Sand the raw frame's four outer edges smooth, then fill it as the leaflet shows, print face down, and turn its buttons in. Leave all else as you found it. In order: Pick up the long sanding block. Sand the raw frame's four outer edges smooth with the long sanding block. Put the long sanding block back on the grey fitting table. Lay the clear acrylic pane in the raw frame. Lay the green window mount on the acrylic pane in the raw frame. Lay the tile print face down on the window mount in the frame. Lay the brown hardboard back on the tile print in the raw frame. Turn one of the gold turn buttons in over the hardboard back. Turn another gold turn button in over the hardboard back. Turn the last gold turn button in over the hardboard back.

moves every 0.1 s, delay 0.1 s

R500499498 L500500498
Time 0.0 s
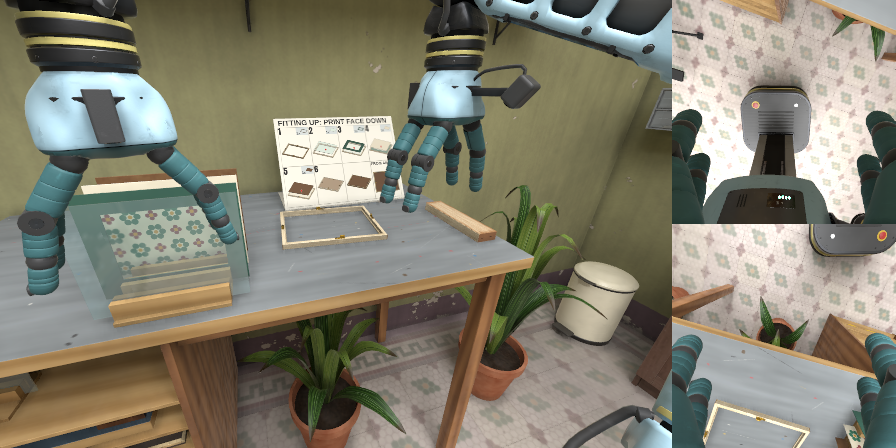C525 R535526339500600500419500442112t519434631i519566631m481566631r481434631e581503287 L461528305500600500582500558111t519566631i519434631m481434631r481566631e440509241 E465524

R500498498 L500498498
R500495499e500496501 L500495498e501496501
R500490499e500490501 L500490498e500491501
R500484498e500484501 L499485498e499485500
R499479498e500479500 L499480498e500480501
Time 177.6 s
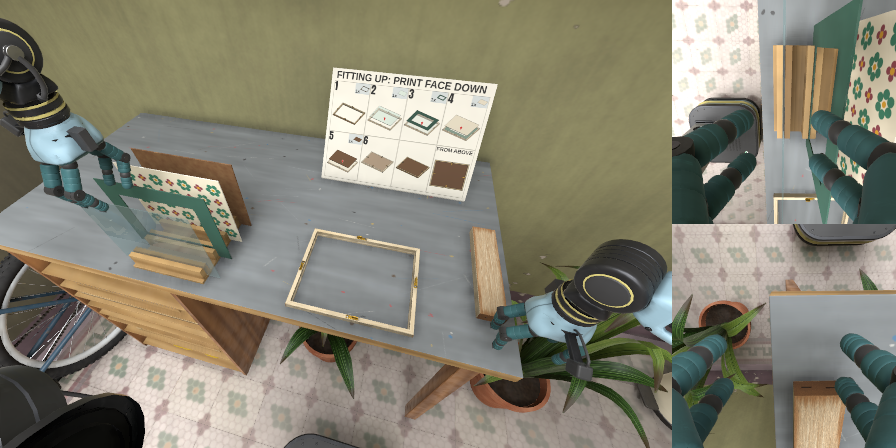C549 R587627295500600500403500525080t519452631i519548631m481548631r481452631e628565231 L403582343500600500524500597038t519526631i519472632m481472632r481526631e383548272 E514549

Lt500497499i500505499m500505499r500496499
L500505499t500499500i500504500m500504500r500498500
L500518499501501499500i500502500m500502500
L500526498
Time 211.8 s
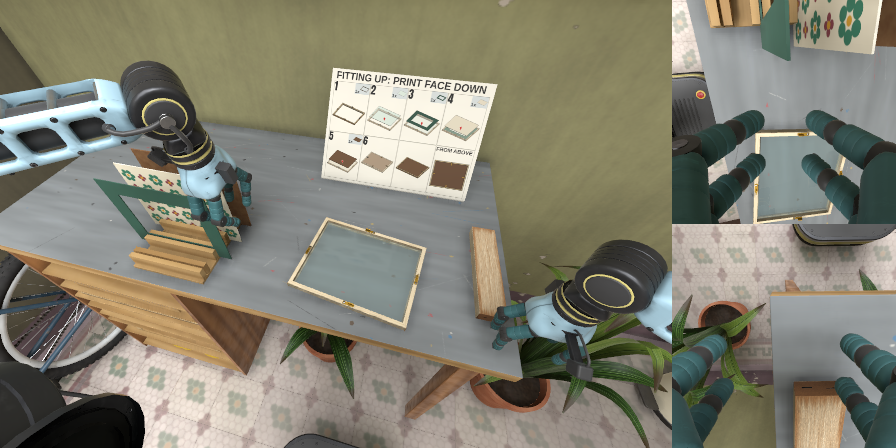C549 R587627295500600500403500525080t519452631i519548631m481548631r481452631e628564231 L453590342507598517530482594028t519523631i519478631m481478631r481522631e390537285 E514549

L439486517493498503500
L438491517493497503500
L437493517493497503500
L437494517494497504500
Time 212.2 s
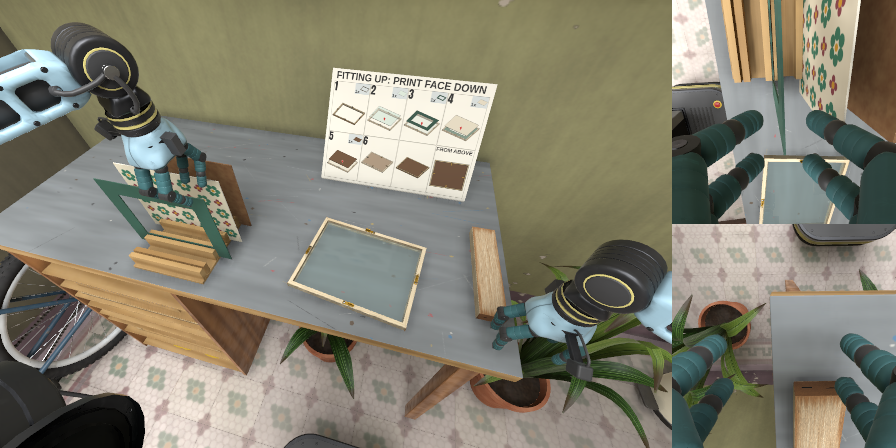C549 R587627295500600500403500525080t519452631i519548631m481548631r481452631e628564231 L433584348504599509528490595029t519523631i519478631m481477631r481523631e387541281 E514549

L439495517494497504500e503493503
L449495514495498503500e504491504
L460496510496498503500e505492507
L476497505
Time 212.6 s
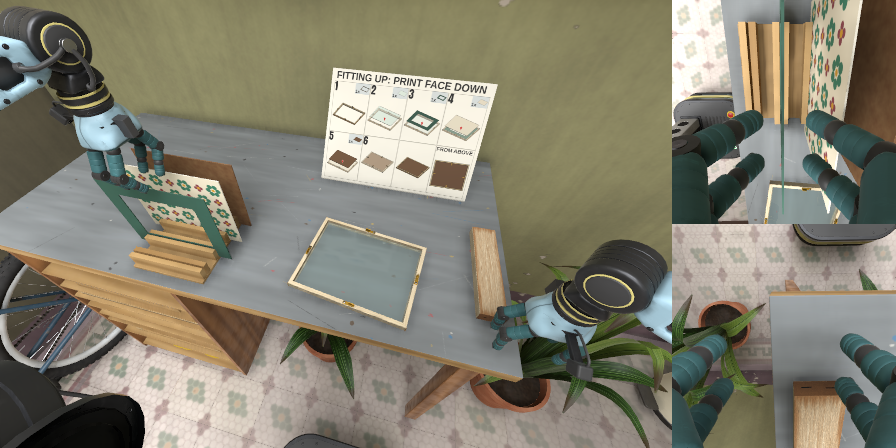C549 R587627295500600500403500525080t519452631i519548631m481548631r481452631e628564231 L412582354502600502525498597029t519523631i519478631m481477631r481523631e387540281 E514549

hold
hold
hold
hold
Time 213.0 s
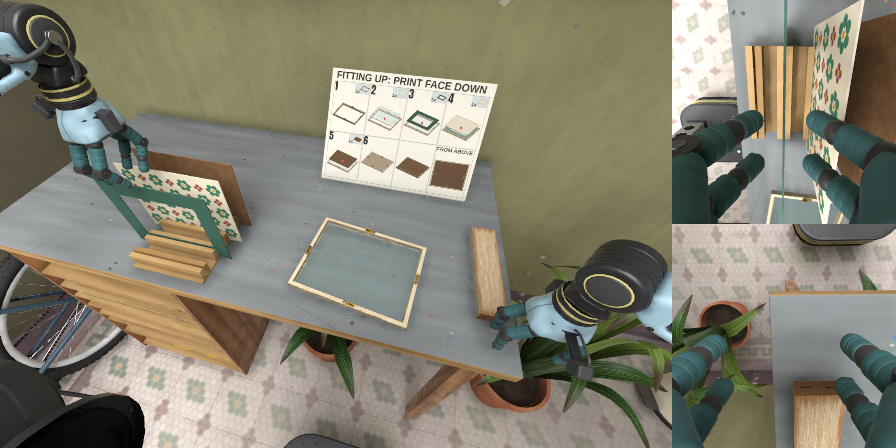C549 R587627295500600500403500525080t519452631i519548631m481548631r481452631e628564231 L406582355500600500524500597029t519523631i519478631m481477631r481523631e388539282 E514549

hold
hold
L502499499
hold
hold
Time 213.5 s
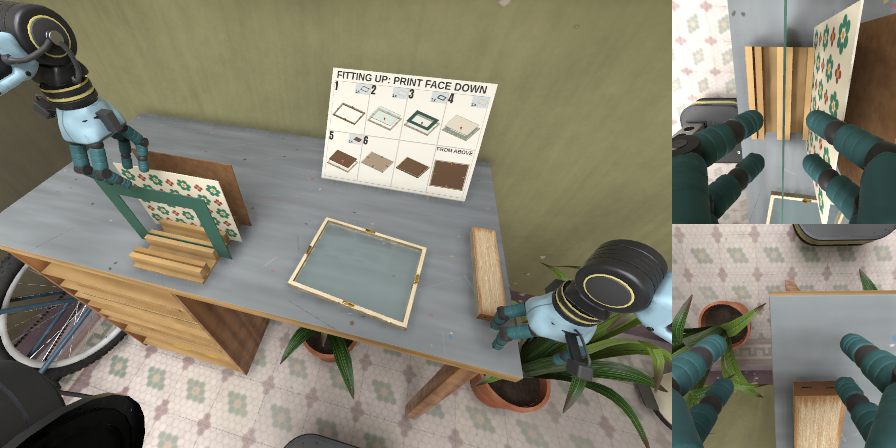C549 R587627295500600500403500525080t519452631i519548631m481548631r481452631e628564231 L406582355499600500524500597029t519523631i519478631m481477631r481523631e388539282 E514549

hold
hold
L500513499500501499500
L500525499
L499529499
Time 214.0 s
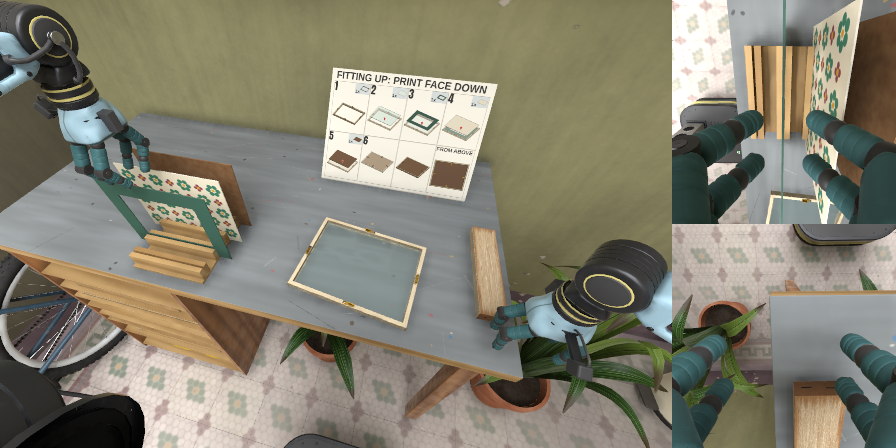C549 R587627295500600500403500525080t519452631i519548631m481548631r481452631e628564231 L406582355500600500524500597029t519523631i519478631m481477631r481523631e388539282 E514549

L499523499t500494500i500505500m500505500r500495500
L500514498t500488500i500511500m500511500r500489500
L501507498t500489500i500511500m500511500r500489500
Lt500496499i500505499m500506499r500495499
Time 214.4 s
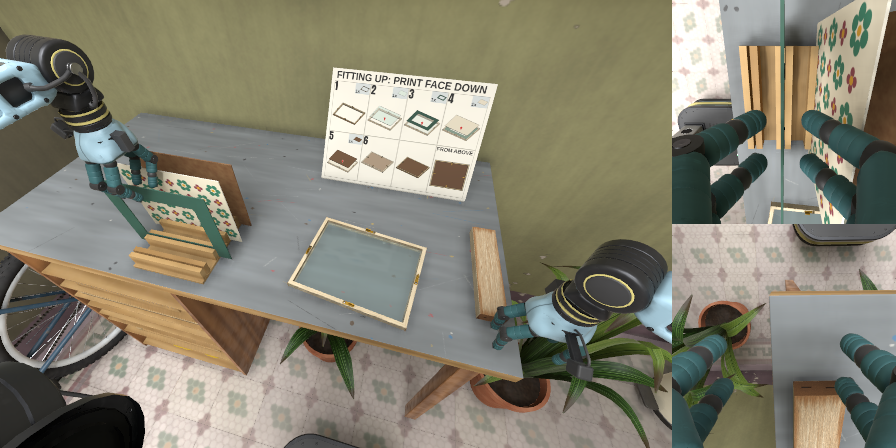C549 R587627295500600500403500525080t519452631i519548631m481548631r481452631e628564231 L406591355500600499525500597019t519518631i519482631m481481631r481518631e387541281 E514549

Lt500497500i500503500m500504500r500497500
Lt500496498i500505498m500506498r500495498
Lt500492497i500511496m500511496r500489496
L500499499t500496501i500503501m500503501r500497501
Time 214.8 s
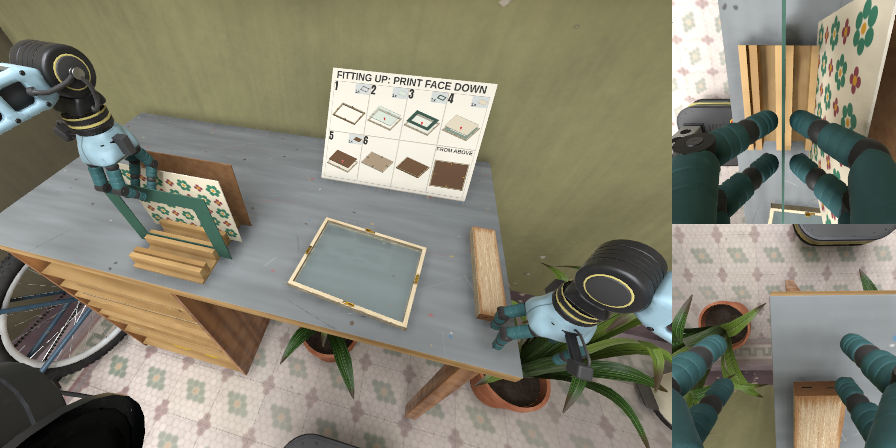C549 R587627295500600500403500525080t519452631i519548631m481548631r481452631e628564231 L406592355500600500525500597005t519511631i519489630m481489630r481511630e387542281 E514549

Lt500503502i500498502m500496502r500504502
Lt500499499i500504498m500504498r500496498
Lt500493495i500513493m500513493r500487493
Lt500485493i500521489m500522489r500478489
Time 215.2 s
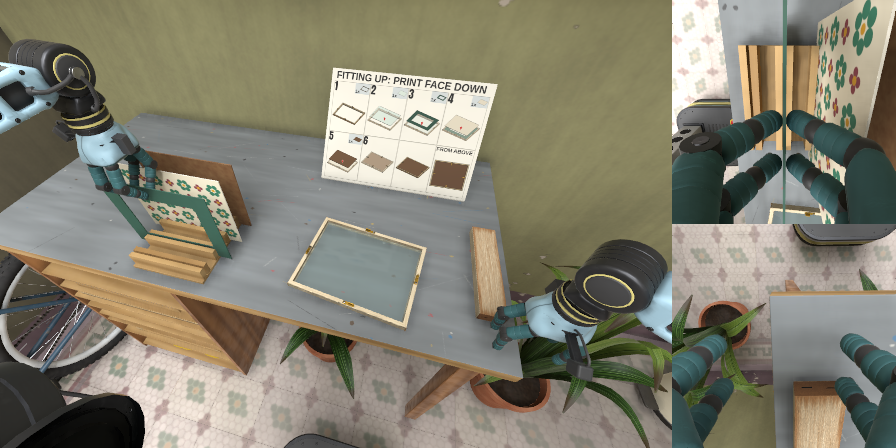C549 R587627295500600500403500525080t519452631i519548631m481548631r481452631e628564231 L406592355500600500525500597001t519509631i519492630m481491630r481509630e387542281 E514549

L500495499r500481490
L500488499t500488495i500518491r500481491
L501479499r500481490
L501469498
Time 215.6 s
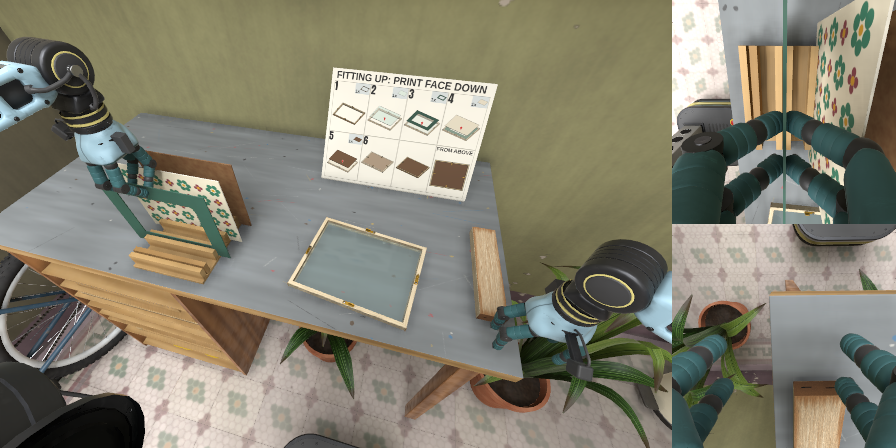C549 R587627295500600500403500525080t519452631i519548631m481548631r481452631e628564231 L406591355500600500525500597000t519506630i519494629m481494630r481507629e387541281 E514549

L510467496501500500500
L524473494
L540484490502499500500
L554492487502499500500
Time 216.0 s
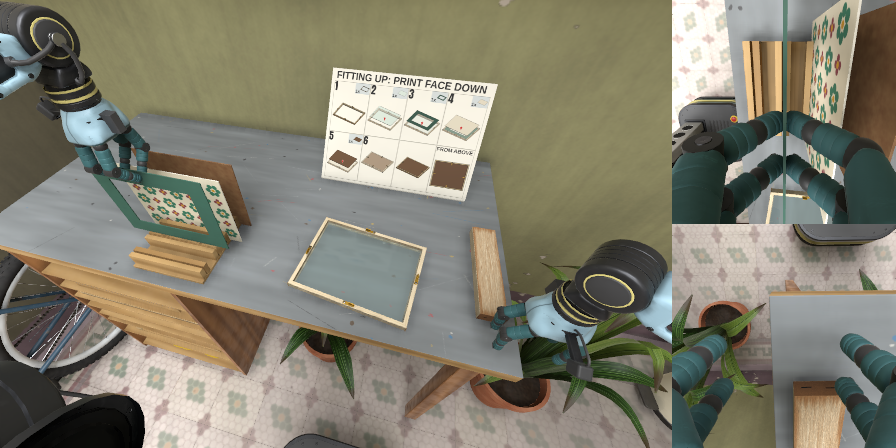C549 R587627295500600500403500525080t519452631i519548631m481548631r481452631e628564231 L409581355500600501525499597000t519506630i519494629m481494630r481507630e388539282 E514549

L562498485502498499500
L566501484502498499500
L567502484503498498500
L567502484503498498500
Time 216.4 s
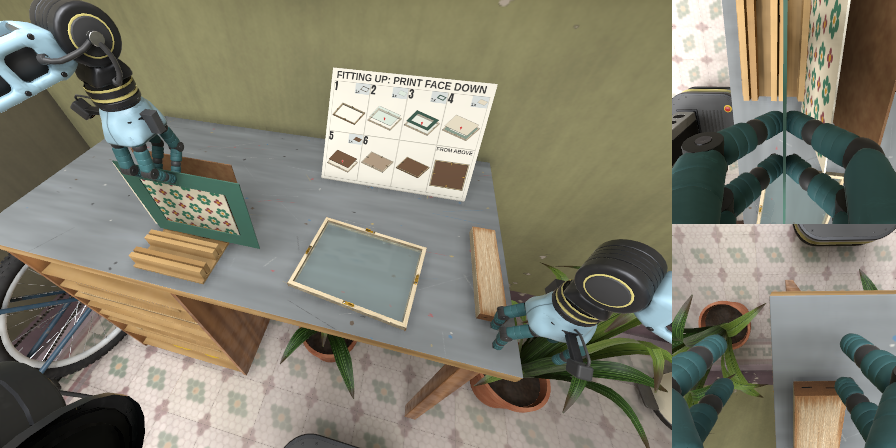C549 R587627295500600500403500525080t519452631i519548631m481548631r481452631e628564231 L429579351500600504523496597000t519506630i519494629m481494630r481507630e390537284 E514549

L567502484503498498500
L567502484e523481522
L567502484503499498500e527479523
L567502484503499498500e531479524
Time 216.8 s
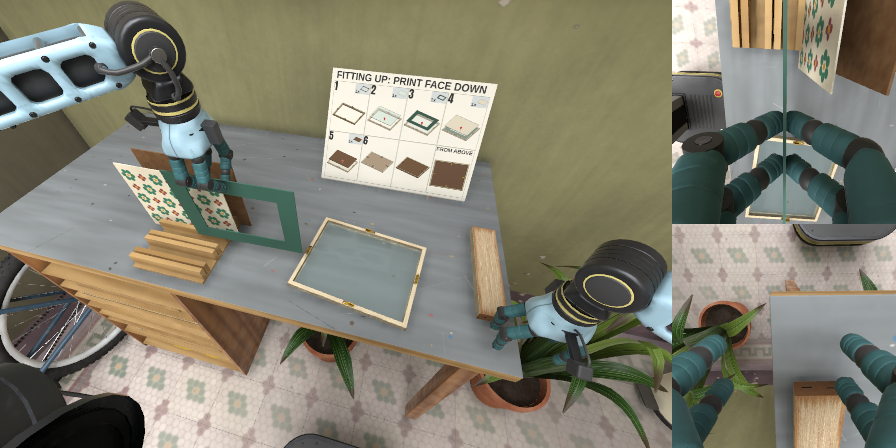C549 R587627295500600500403500525080t519452631i519548631m481548631r481452631e628564231 L452580346500600507521493598000t519506630i519494629m481494630r481507630e395532291 E514549

L567502483503498498500e536481525
L567503483503498498500e540482525
L567503487503498498500e545483525
L566503493503499498500e550485524
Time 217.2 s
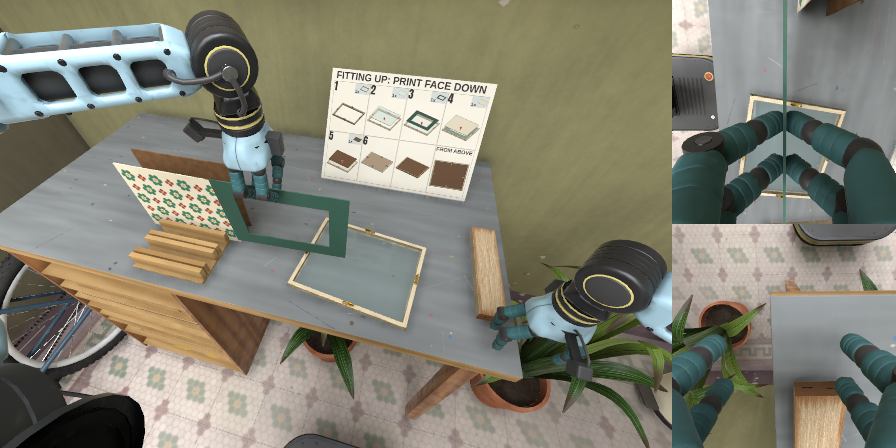C549 R587627295500600500403500525080t519452631i519548631m481548631r481452631e628564231 L475581341501599511518489598000t519506630i519494629m481494630r481507630e407525299 E514549

L566504502503499498500
L565506511503498498500
L561508517503498498500
L555511518503498498500
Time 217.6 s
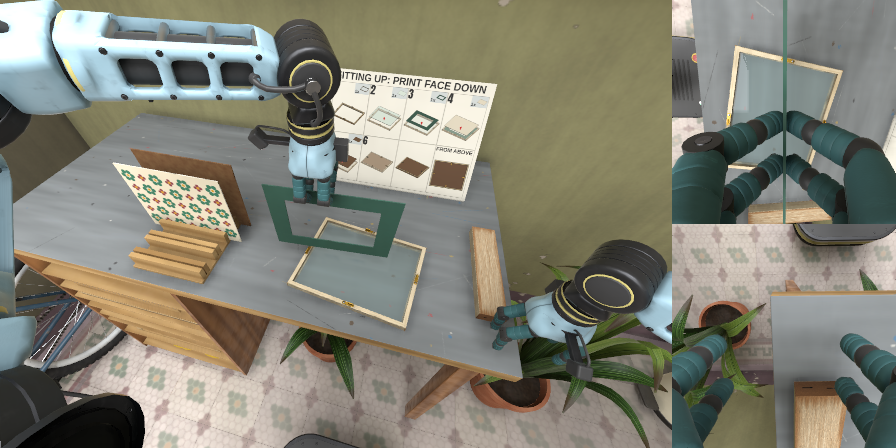C549 R587627295500600500403500525080t519452631i519548631m481548631r481452631e628564231 L498582341501599514517486598000t519506630i519494629m481494630r481507630e426521307 E514549

L542512514
L525512508
L511510504502500498500
hold
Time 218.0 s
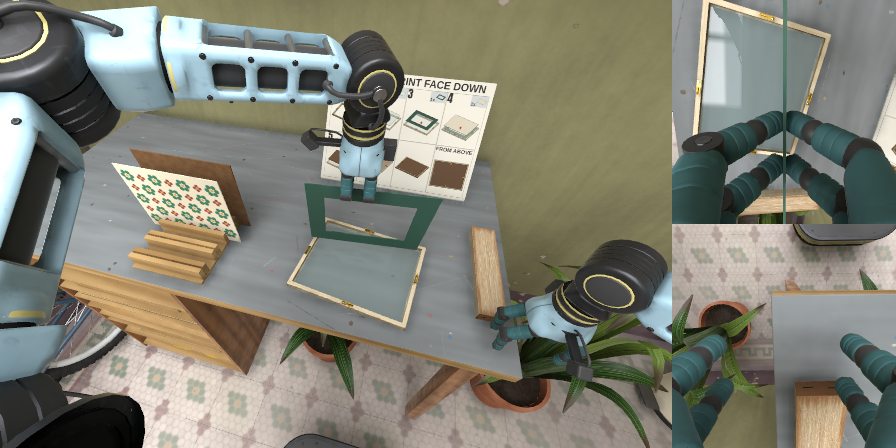C549 R587627295500600500403500525080t519452631i519548631m481548631r481452631e627564230 L514586346501599516515484598000t519506630i519494629m481494630r481507630e441522311 E514549

hold
hold
L499500499
hold
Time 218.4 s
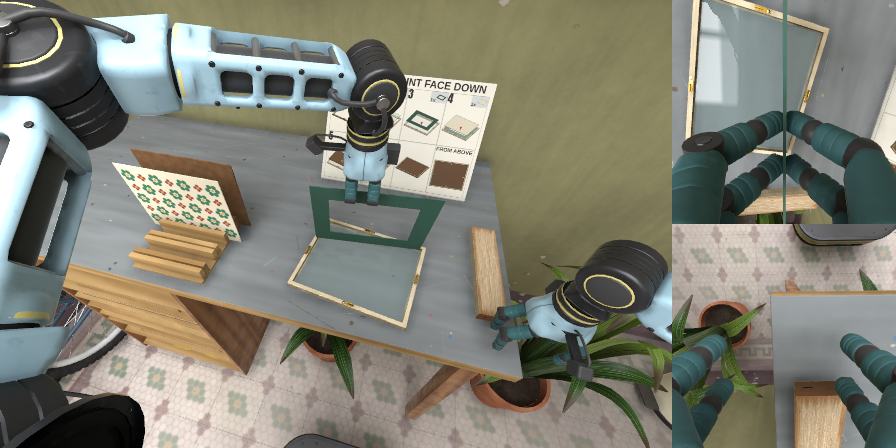C549 R587627295500600500403500525080t519452631i519548631m481548631r481452631e628564231 L515588347503598517515483597000t519506630i519494629m481494630r481507630e442523312 E514549

L499502499
L498507499500501498500
L498510499
L498512500
L499509503500502499500
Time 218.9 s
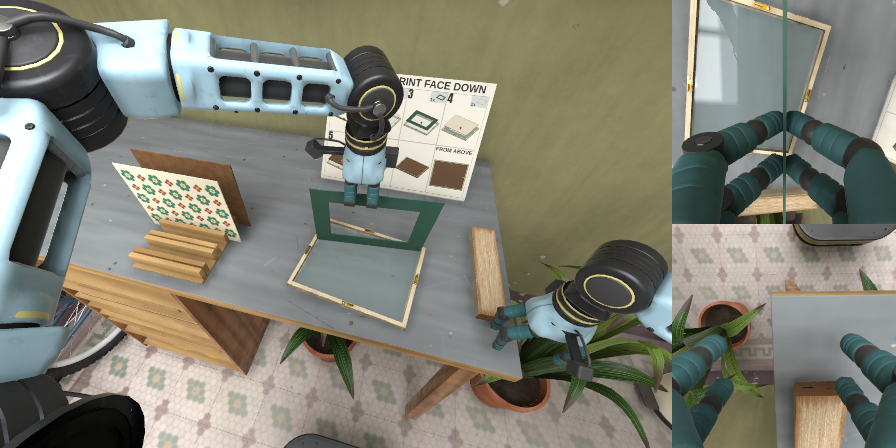C549 R587627295500600500403500525080t519452631i519548631m481548631r481452631e628564231 L515590347504598517515482597000t519506630i519494629m481494630r481507630e441524312 E514549

L500506509500506500500
L502502514500509500500
L503500517501512500500
L503499519501512499500
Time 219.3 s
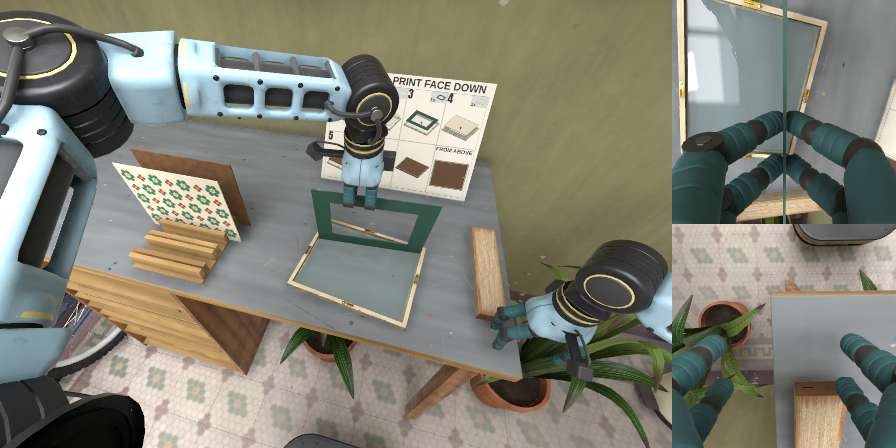C549 R587627295500600500403500525080t519452631i519548631m481548631r481452631e628564231 L515593350505598517521483596000t519506630i519494629m481494630r481507630e442526313 E514549

L502499518501512499500
L502500516500510500500
L502500513500508500500
L501501509501505500500
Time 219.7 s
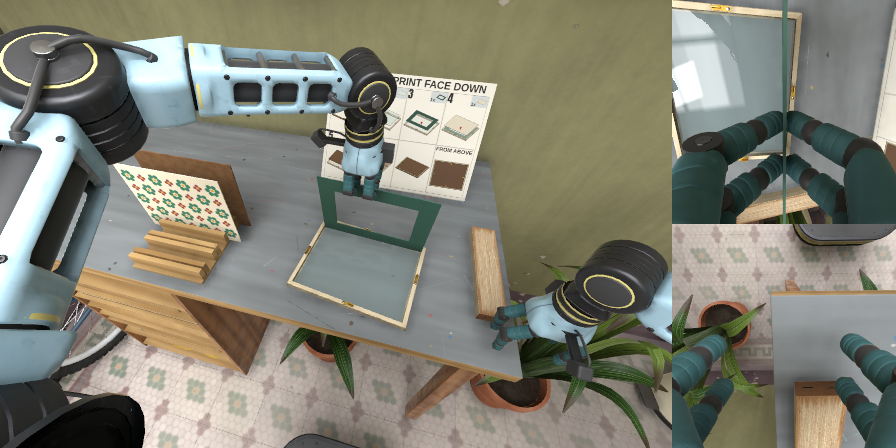C549 R587627295500600500403500525080t519452631i519548631m481548631r481452631e628564230 L517593356508598516534482592000t519506630i519494629m481494630r481507630e444529314 E514549

L501501505
L499501500504500499500t500494498i500510496m500510495r500490495
L496500494510499497500t500499500i500501500m500500501r500501500
L494500488512499496500t500502500i500498500m500498500r500502500e482488495
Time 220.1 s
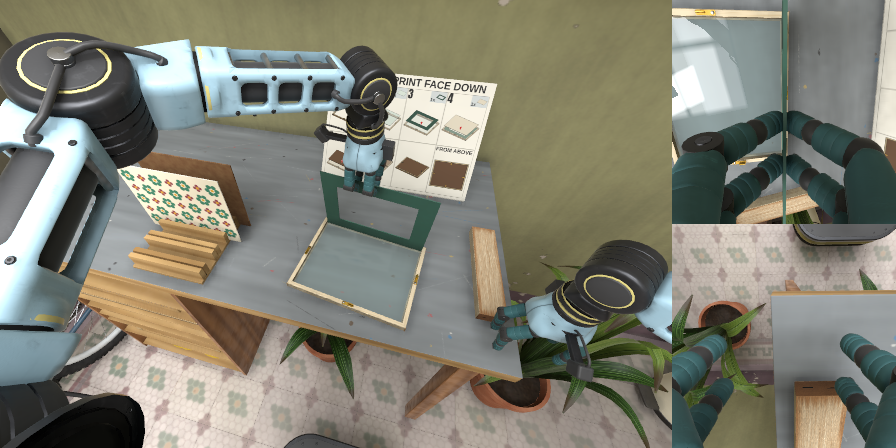C549 R587627295500600500403500525080t519452631i519548631m481548631r481452631e628564230 L517593359509598517538481591000t519507630i519494630m481494630r481507630e445530314 E514549

L493502484510500497500t500504500i500496500m500496500r500504500
L492505482507500498500t500500499i500499499m500500499r500500499
L491509480506500498500t500502500i500498500m500498500r500501500
L490513478505500497500t500512501i500488501m500487501r500512501
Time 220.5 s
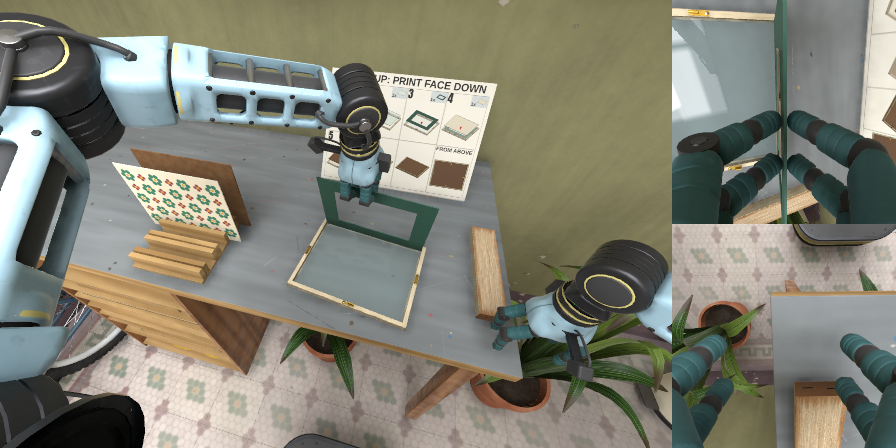C549 R587627295500600500403500525080t519452631i519548631m481548631r481452631e628564231 L516594355512595529537469588003t519510630i519491630m481491630r481510630e439526313 E514549

L490517476504500498500t500524501i500475501m500474501r500525501
L489521474t500511501i500488501m500488501r500512501
L488526472501500499500t500515500i500484500m500484500r500516500
L488531472t500521500i500478500m500478500r500522500
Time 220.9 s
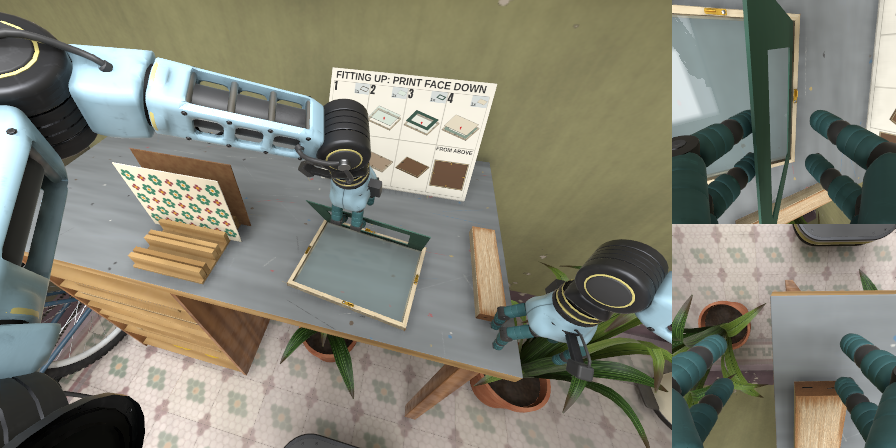C549 R587627295500600500403500525080t519452631i519548631m481548631r481452631e628564231 L513599347514593535536463586037t519527631i519474631m481474632r481527631e433526312 E514549

L488535473r500520500
L489538475e500509503
L490539479e504513505
L493537483e506513505
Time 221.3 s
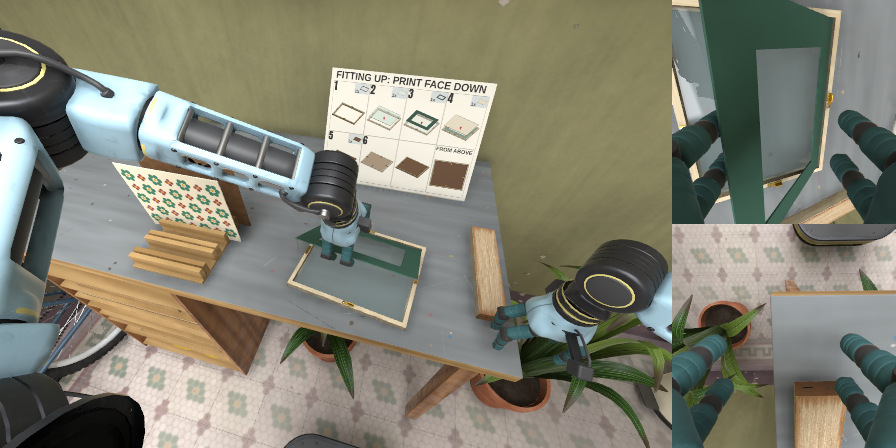C549 R587627295500600500403500525080t519452631i519548631m481548631r481452631e628564231 L509611338515592535535462586077t519547631i519454631m481454632r481546631e431529312 E514549

L495535488e506517506
L496530491
L496523493
L496514493
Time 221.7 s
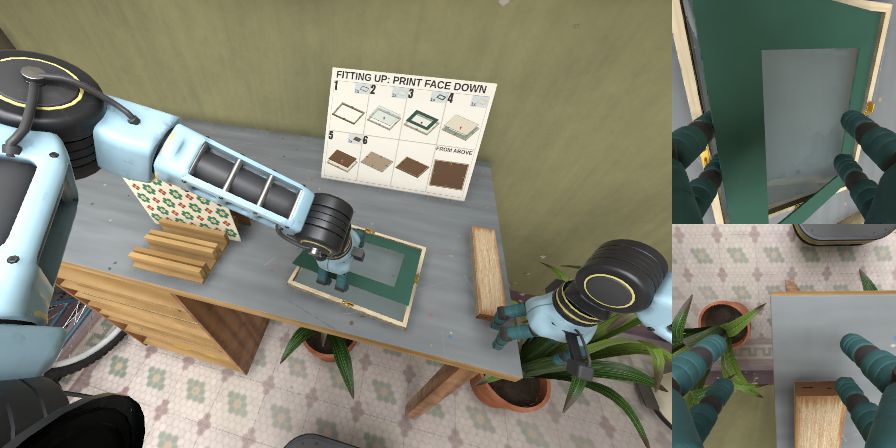C549 R587627295500600500403500525080t519452631i519548631m481548631r481452631e628564231 L507624334515593535535462586080t519548631i519452631m481452631r481547631e433534314 E514549

L496507491
L495502488
L494500486
L494495488
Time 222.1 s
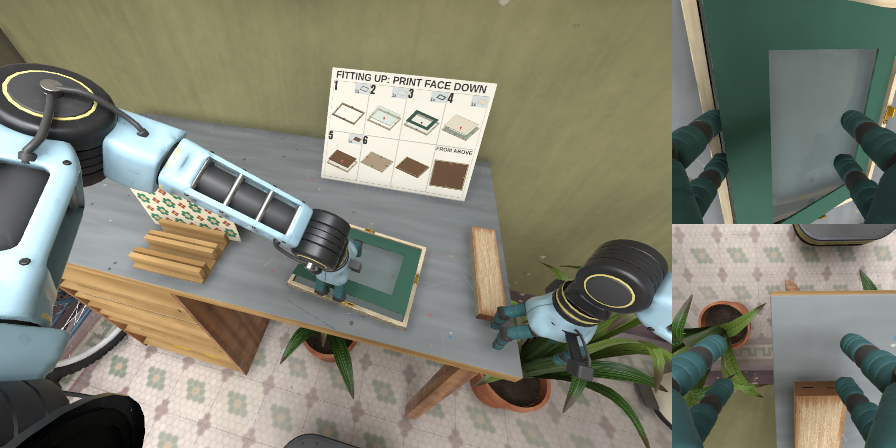C549 R587627295500600500403500525080t519452631i519548631m481548631r481452631e628564231 L506628331515593535535462586080t519548631i519452631m481452631r481547631e433536315 E514549

L496488492
L494478498t500489500i500512500m500511500r500488500
L488469504499499501500e483481491
L476464510497499501500t500489500i500511500m500511500r500489500e471480485
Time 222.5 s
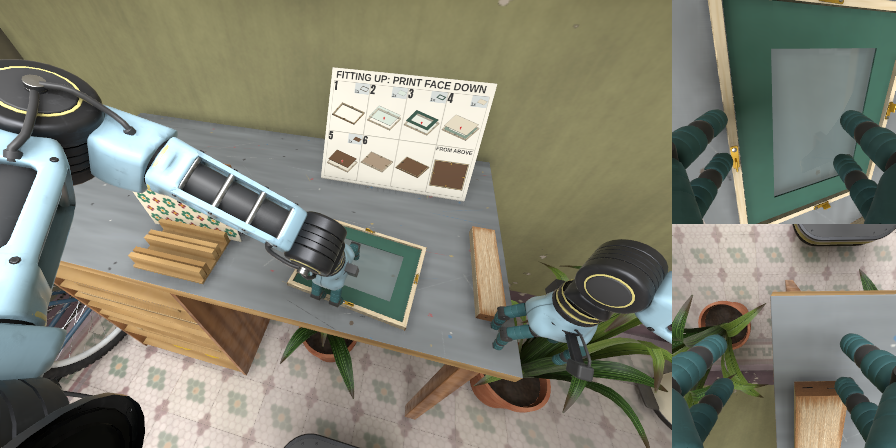C549 R587627295500600500403500525080t519452631i519548631m481548631r481452631e628564231 L504624328515593535535462586075t519546631i519454631m481454632r481545631e430535314 E514549

L463464515496498502500t500488500i500512500m500511500r500488500e457483479
L453466519495498502500t500488500i500512500m500511500r500488500e448498475
L448467521494498502500t500489500i500512500m500512500r500489500e447505472
L447467522494498502500t500494500i500505500m500506500r500494500
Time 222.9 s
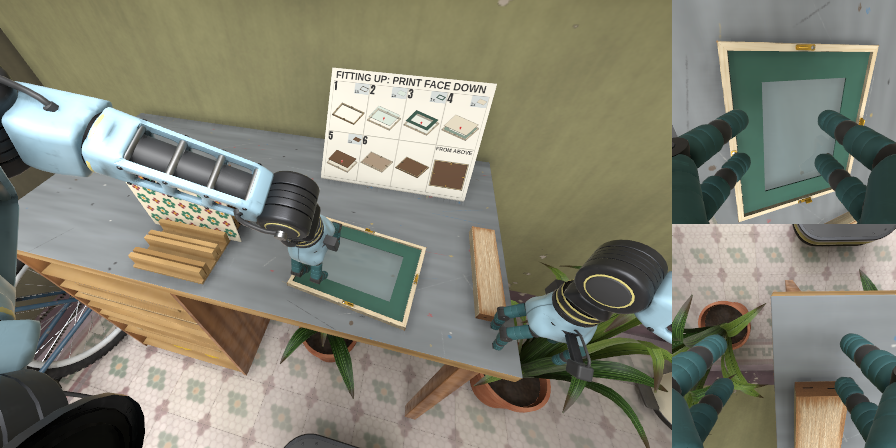C549 R587627295500600500403500525080t519452631i519548631m481548631r481452631e628564231 L494612333513594531534466588044t519529631i519469631m481468632r481530631e417529307 E514549

L447467522494498502500i500505500m500506500r500496500
L448467522494498503500t500496499i500506499m500506499r500494499
L447467522494497503500t500499500i500502500m500503500r500499500
L447467522494497503500m500501500
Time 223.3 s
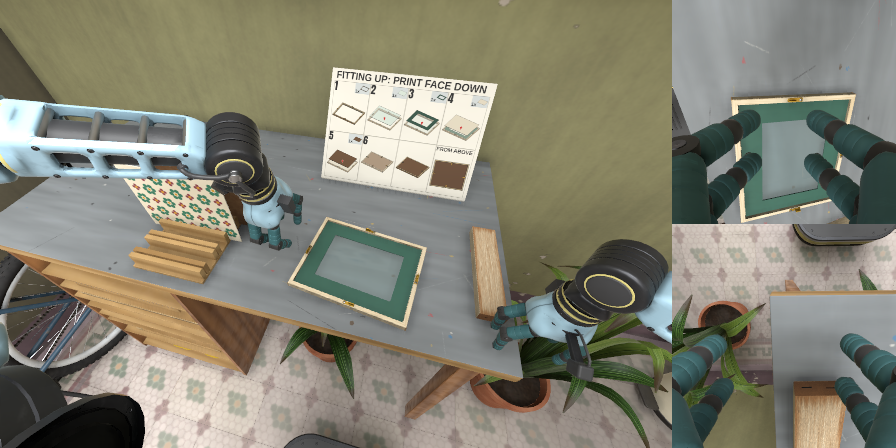C549 R587627295500600500403500525080t519452631i519548631m481548631r481452631e628564231 L476601340511596525533473590030t519523631i519477631m481476632r481523631e401532297 E514549

L447467522494497503500i500499500
L447469522494498503500t500501500
L446472522494498503500e492501490
L444477523494498503500e494500492
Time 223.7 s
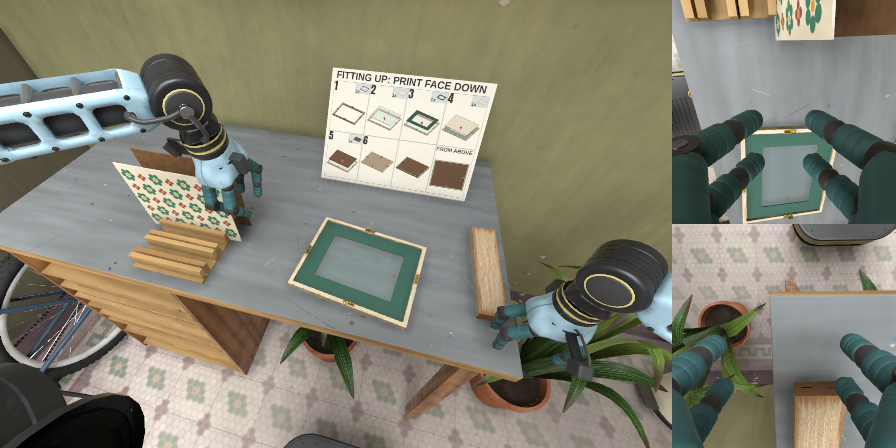C549 R587627295500600500403500525080t519452631i519548631m481548631r481452631e628564231 L457589348508598518531481593029t519523631i519477631m481477632r481523631e394534289 E514549

L442485524494497503500e498499497
L440491525494497503500e500499500
L439495525494497503500
L439496525494497503500
